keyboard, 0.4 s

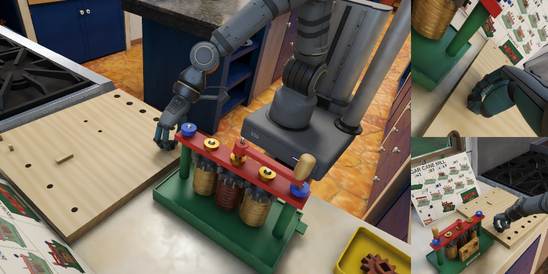R -34 432 522, 0 100 1, -67 1 -74, 14, tips 13 25 104, 18 52 105, 4 52 105. Base. Camera 471, 7 61 79, 99 -11 0

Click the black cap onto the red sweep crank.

> a1 r6 x14 thumb 0 2 -1 index 0 -1 -1
